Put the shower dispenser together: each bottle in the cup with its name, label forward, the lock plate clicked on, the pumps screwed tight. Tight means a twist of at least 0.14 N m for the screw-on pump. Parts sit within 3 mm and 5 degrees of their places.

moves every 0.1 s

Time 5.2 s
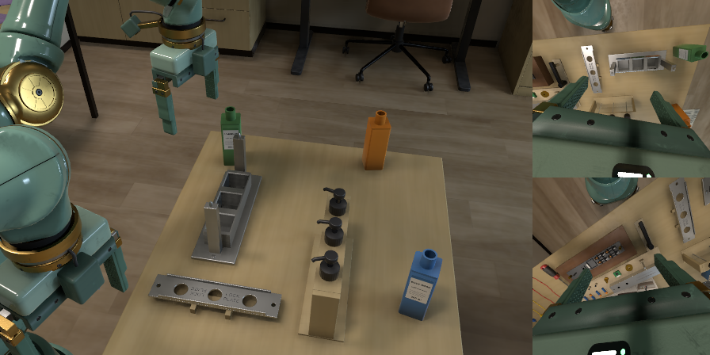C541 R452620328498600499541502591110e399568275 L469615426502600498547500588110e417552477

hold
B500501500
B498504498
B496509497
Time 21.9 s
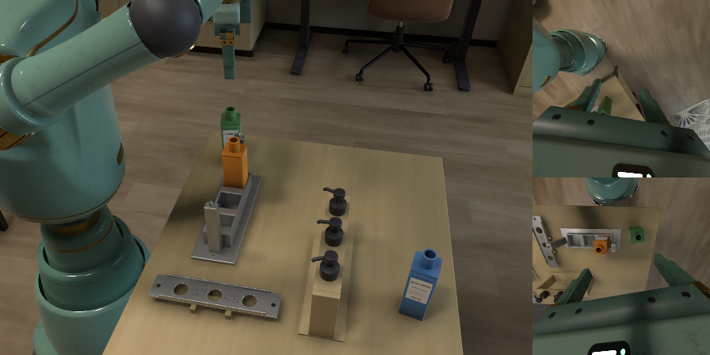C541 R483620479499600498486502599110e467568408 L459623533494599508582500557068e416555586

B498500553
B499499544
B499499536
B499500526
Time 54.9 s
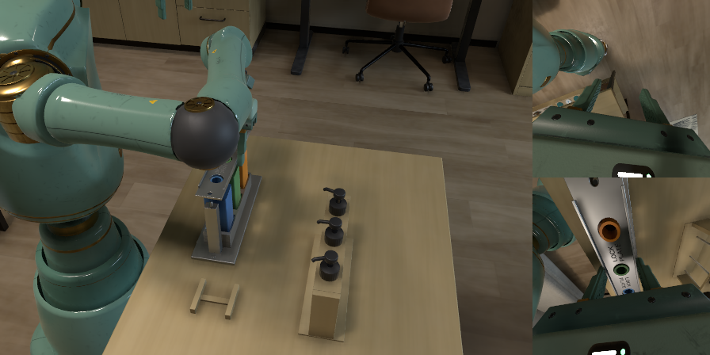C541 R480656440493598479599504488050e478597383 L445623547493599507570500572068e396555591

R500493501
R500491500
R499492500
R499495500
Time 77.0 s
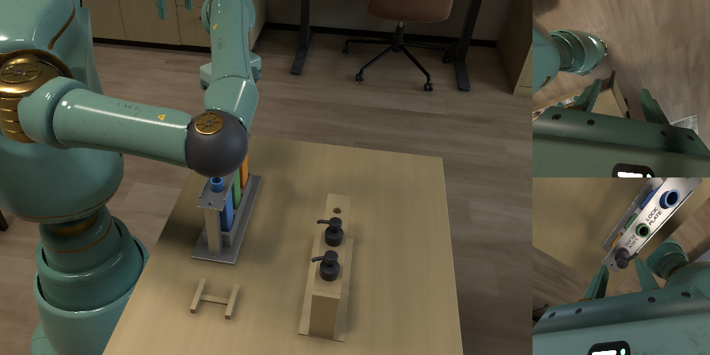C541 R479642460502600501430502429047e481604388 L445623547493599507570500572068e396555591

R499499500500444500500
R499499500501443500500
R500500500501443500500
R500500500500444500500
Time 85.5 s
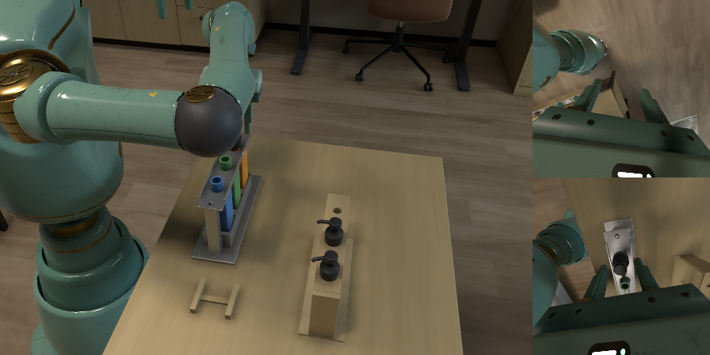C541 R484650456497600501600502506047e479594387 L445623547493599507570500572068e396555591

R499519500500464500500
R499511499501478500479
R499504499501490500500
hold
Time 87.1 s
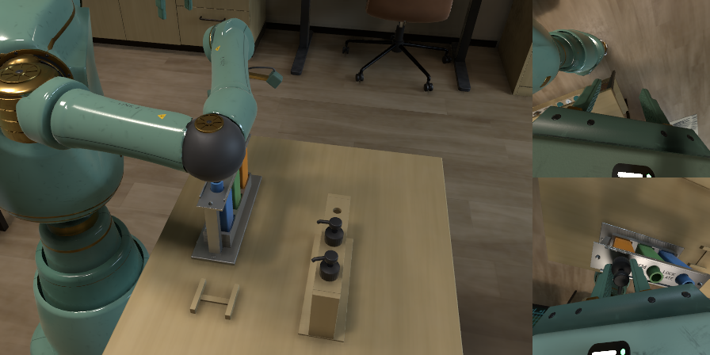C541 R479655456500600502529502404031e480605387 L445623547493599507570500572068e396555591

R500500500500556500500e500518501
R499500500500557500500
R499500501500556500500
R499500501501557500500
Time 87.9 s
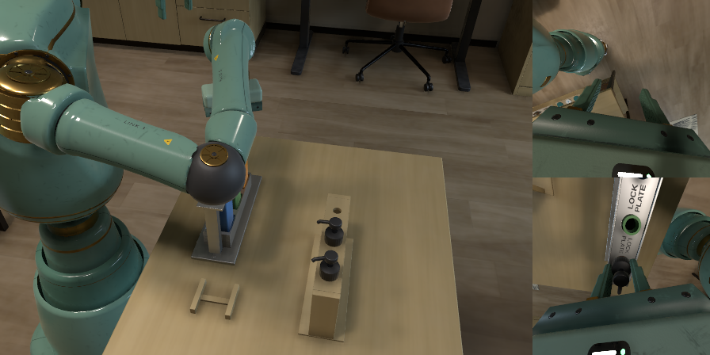C541 R479656462502600500402502479031e480618388 L445623547493599507570500572068e396555591

R500500500500536500500
R500500500500523500500
hold
R500500500500502499500
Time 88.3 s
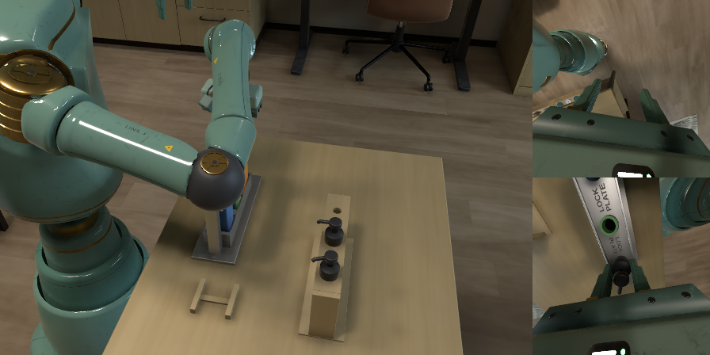C541 R481656462501600499401501516031e479621389 L445623547493599507570500572068e396555591

hold
hold
R500500500500500500516
hold
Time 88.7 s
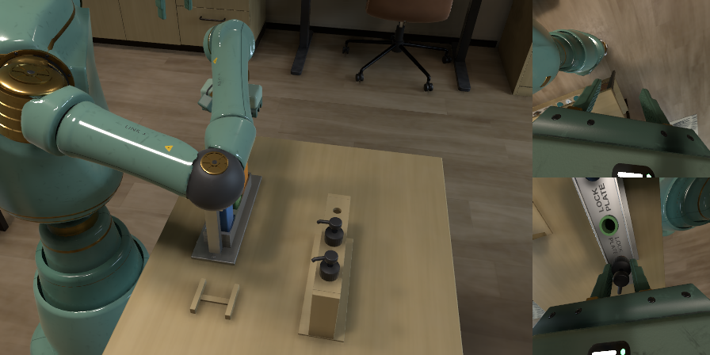C541 R481656462502600499401502516031e479621389 L445623547493599507570500572068e396555591

hold
hold
R499494500500496499500
R498484500500488500500
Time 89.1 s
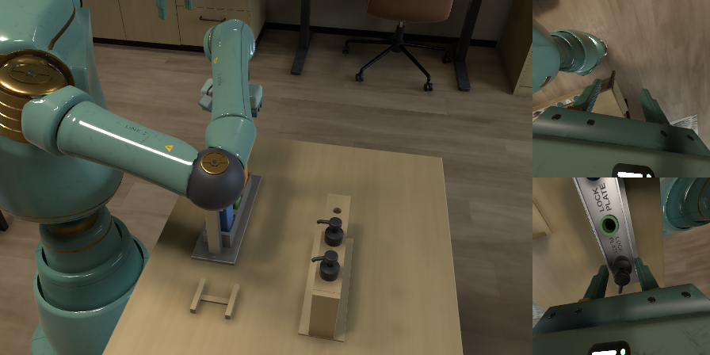C541 R481655462502600499401502514047e479621389 L445623547493599507570500572068e396555591

R498476500500480500500
R500472501500473500500e504469499
R500477500500464500500
R500486500500455500500
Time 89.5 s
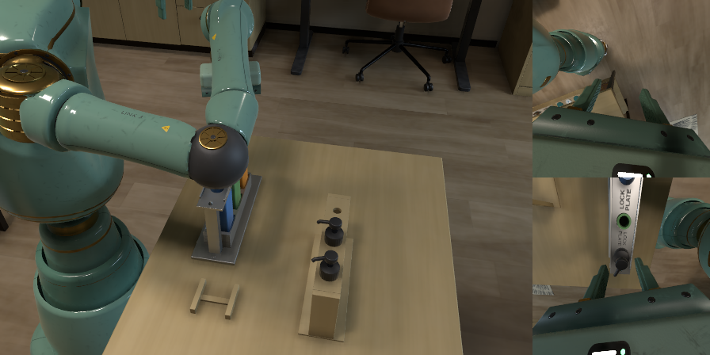C541 R479645462502600500403502475047e481609389 L445623547493599507570500572068e396555591

R500494499500449500500
R500498499500446500500
R500499500500444500500
R500500500501444500500
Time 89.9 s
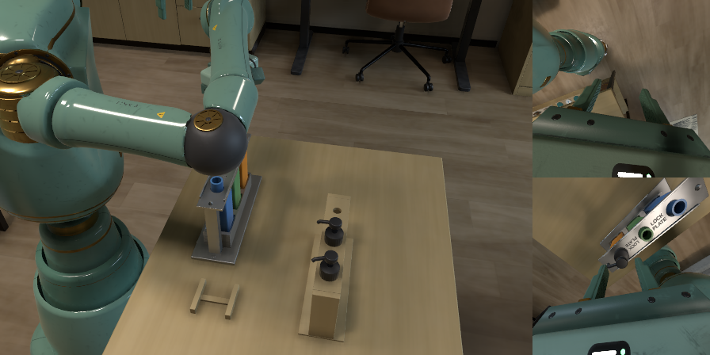C541 R478643459502600501450502413047e481603388 L445623547493599507570500572068e396555591

R500500500501444500500
R500500500500443500500
R500499500500444499500
R499499500501444499500
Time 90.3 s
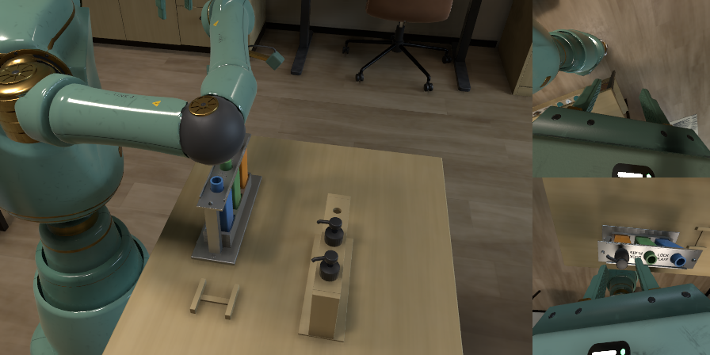C541 R479643457500600502530502405047e480597387 L445623547493599507570500572068e396555591

R499499499500444500500
R500499499500444500500
R500499500500443500500
R500500500500443500500
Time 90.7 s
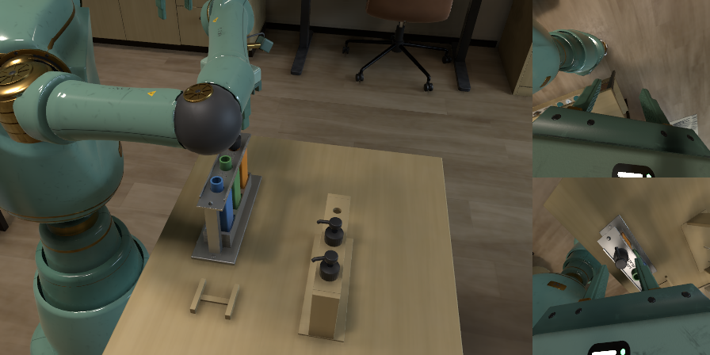C541 R482643455498600502591502458047e479593387 L445623547493599507570500572068e396555591

R500500500500444500500
R500500500501444500500
R500499500501444500500
R500499499500444500500
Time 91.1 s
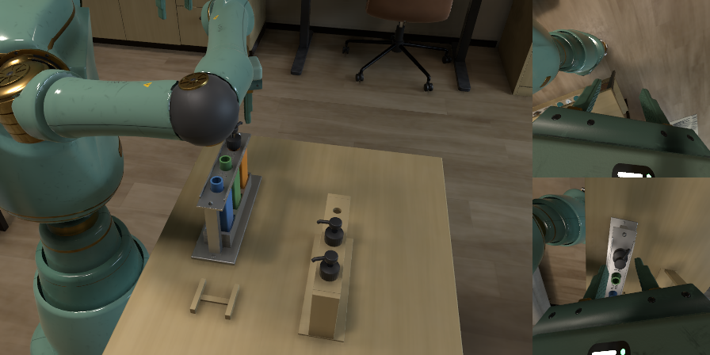C541 R485643457497600501592502539047e478589386 L445623547493599507570500572068e396555591

R499500500500443500500
R499500500500443500500
R499500500500444500500
R500499500500444500500
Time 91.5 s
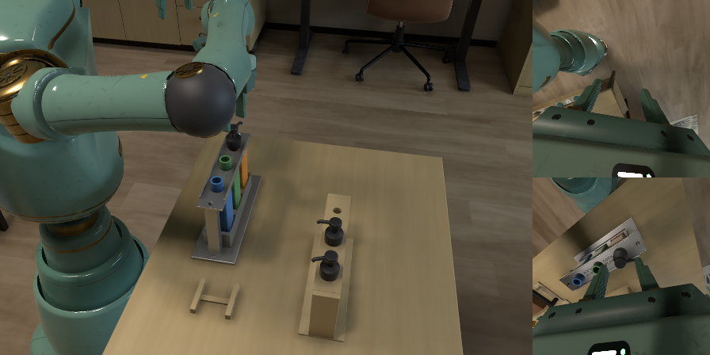C541 R486644460498600499534502594047e478585387 L445623547493599507570500572068e396555591

R500501500500445500500
R500503500500449500500
R500511500500455500500
R499521500500463500500
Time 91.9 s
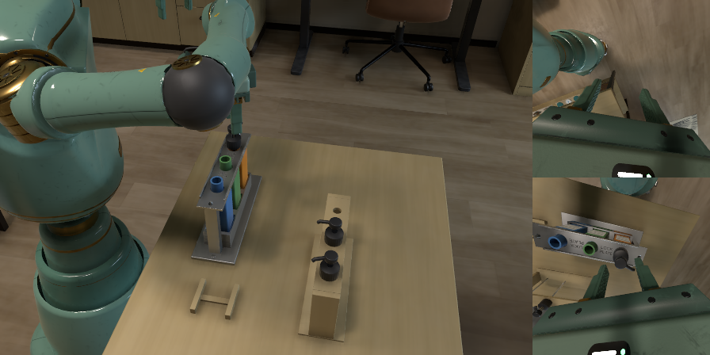C541 R484646462500600498460502592047e477584387 L445623547493599507570500572068e396555591

R499526500500472500500
R499523500501480499500
R498515500501487500479
R499506499
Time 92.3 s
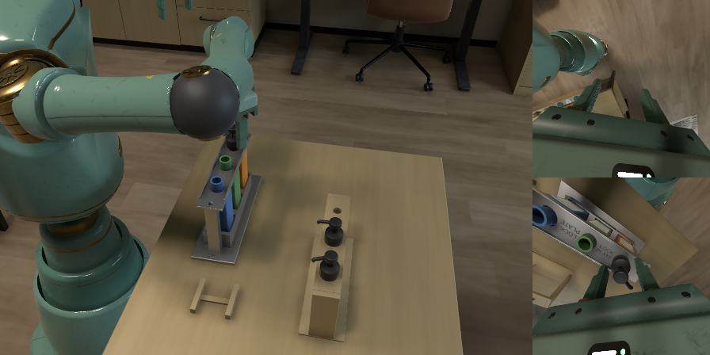C541 R483655463500600498433501574047e479588388 L445623547493599507570500572068e396555591

R499501499500499500500
hold
R500500500499507500500
R500500500499520500494
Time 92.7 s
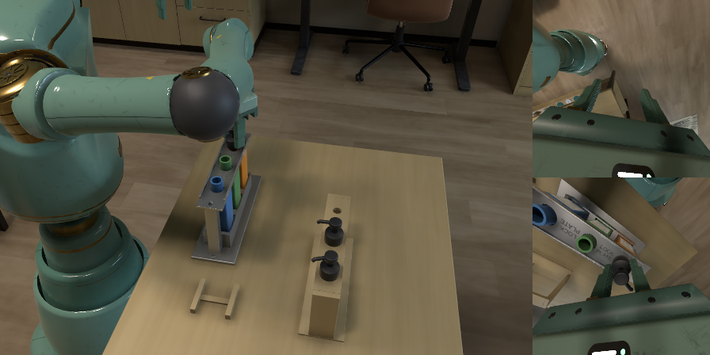C541 R483655462500600498435501576031e479588388 L445623547493599507570500572068e396555591

R500501500500535500500
R500501499500548500500
R500501499500556500500
R500502500500557500500
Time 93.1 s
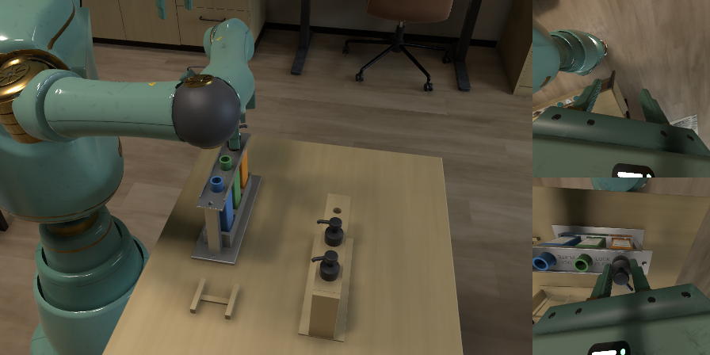C541 R485656461499600499494501600031e479591387 L445623547493599507570500572068e396555591

R500502500499557500500
R500502500500558500500
R499502500500558500500
R499502500500558501500
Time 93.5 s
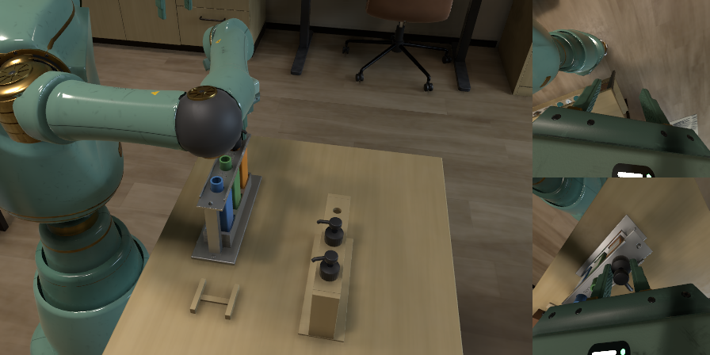C541 R485656458498600499571502571031e480595387 L445623547493599507570500572068e396555591

R500502500500558501500
R500502500500558500500
R500502500500558500500
R500502501500558501500
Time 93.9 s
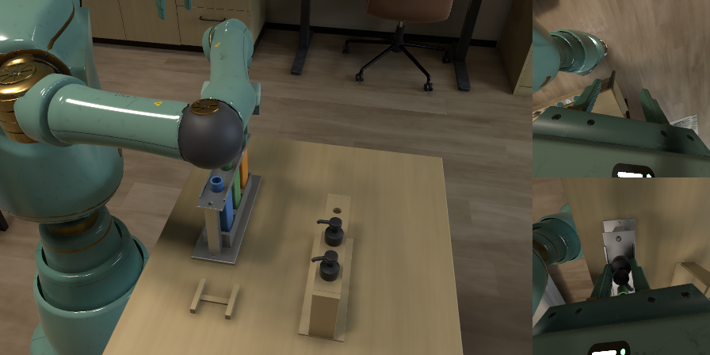C541 R483656456498600501600502493031e480600386 L444623547493599507570500572068e396555591

R500502501500558501500
R500502501500559500500e501518500
R500502501500557500500
R500502501501557500500
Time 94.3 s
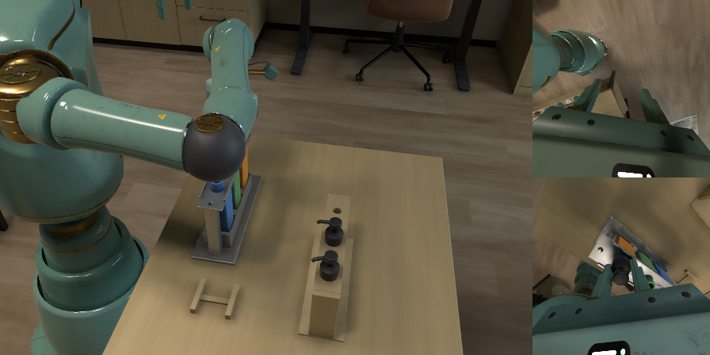C541 R480656456500600502560502420031e480606387 L445623547493599507570500572068e396555591

R500502501501558500500
R500502500501558500500
R500502500500558501500
R500502500500557501500
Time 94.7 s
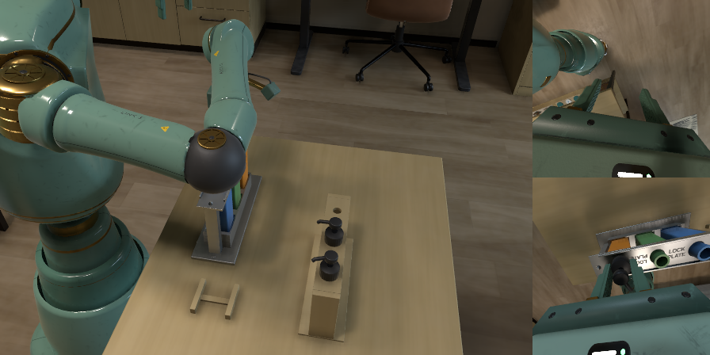C541 R478656458501600502480502402031e480612387 L445623547493599507570500572068e396555591

R501502500500550500500
R501502500500539499500
R501501500500524499500
R500501501501511500500
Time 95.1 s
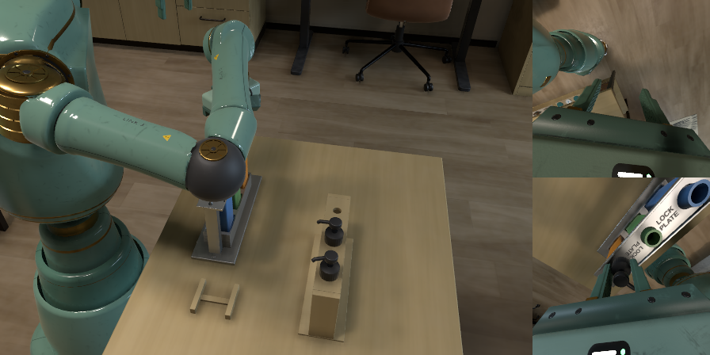C541 R478656460502600501431502427032e480616388 L445623547493599507570500572068e396555591

R500501501501504500500
hold
hold
R500500501500500500516
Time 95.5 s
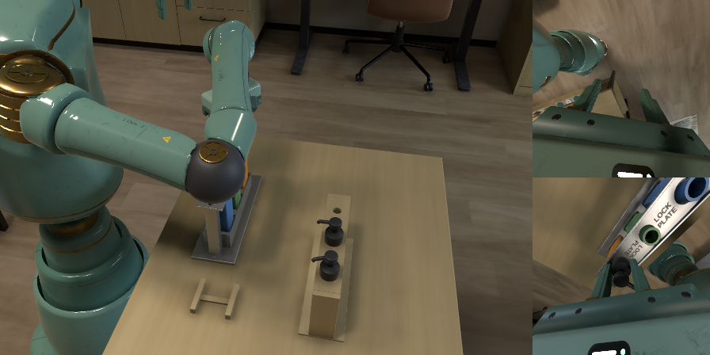C541 R478656460502600501429502430031e480616388 L445623547493599507570500572068e396555591

hold
hold
R500500500
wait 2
R500490500
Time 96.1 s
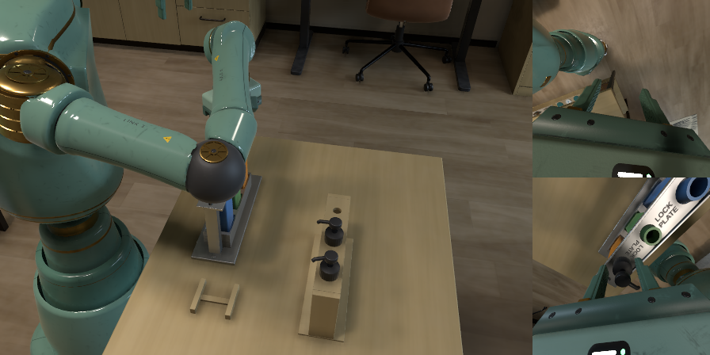C541 R479656460502600501429502430047e480616388 L445623547493599507570500572068e396555591

R500480499500501500500
R504472495500505500500
R509472488500511500505
R521481473500523500500
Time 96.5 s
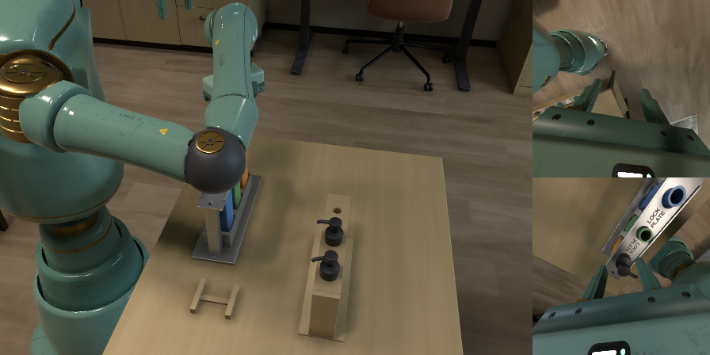C541 R481646458502600501424502436052e480610386 L445623547493599507570500572068e396555591

R532491459500535500500
R536495451500540500500
R536496450499541500500
R537496450499542500500
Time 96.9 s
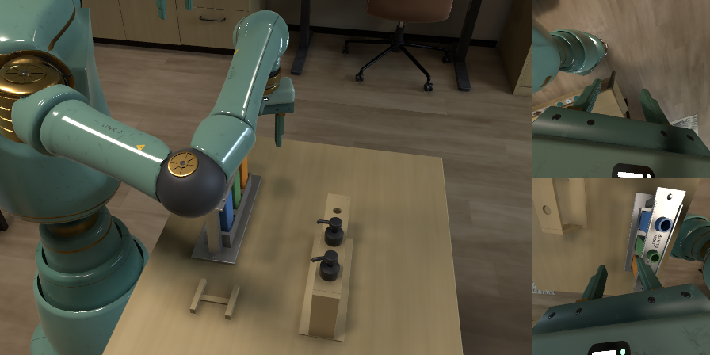C541 R496643441502600500401502485052e473609373 L445623547493599507570500572068e396555591

R539497451499542500500
R539497452499542500500
R539496451499543500500
R537496452500541499500e493493491
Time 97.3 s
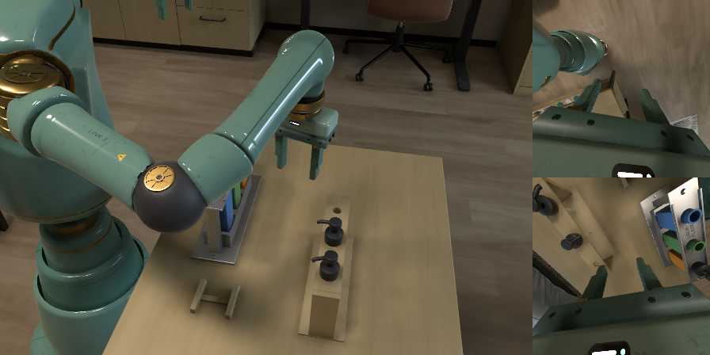C541 R515642421500600499411501546052e468608366 L445623547493599507570500572068e396555591

R535498452499540499500e494492493
R531503458499536499500e499494498
R525509467499529500500e501501501
R515514481499517500500
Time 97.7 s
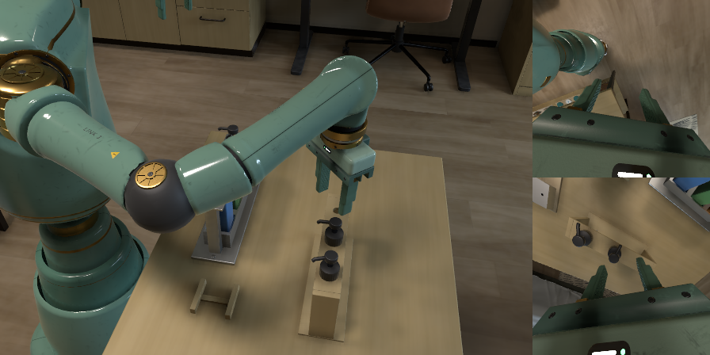C541 R529643402499600499446501584052e467606364 L445623547493599507570500572068e396555591

R505515494
R500511500
hold
hold
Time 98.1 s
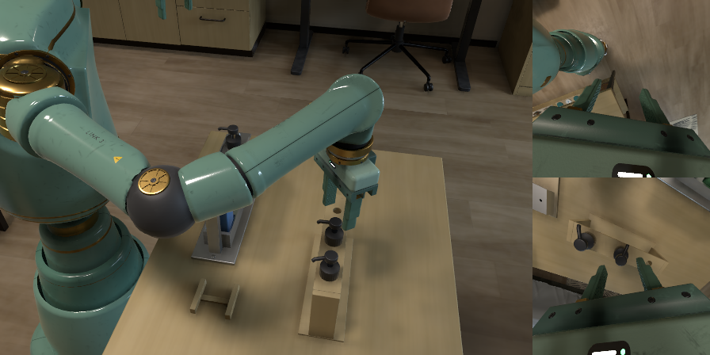C541 R531648401499600498450502587052e467609364 L445623547493599507570500572068e396555591

hold
R498507499500500499500
R497516499
R497525499500500499500
